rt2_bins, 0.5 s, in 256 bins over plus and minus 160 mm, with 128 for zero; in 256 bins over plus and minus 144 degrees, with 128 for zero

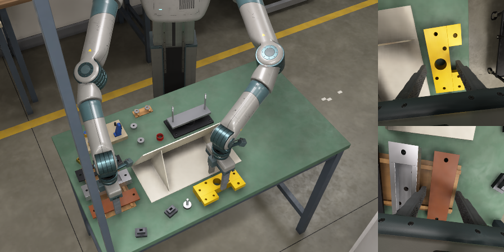R 777 -292 27, 0 0 -100, 93 36 0, 76. L 727 112 62, 0 0 -100, 91 41 0, 76. Base. Camera 1651 -117 1506, -64 8 -77, 10 100 2

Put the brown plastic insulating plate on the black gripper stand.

0 128 129 128 128 128 128 165 128 128 128 128 128 128 103 128 128 128
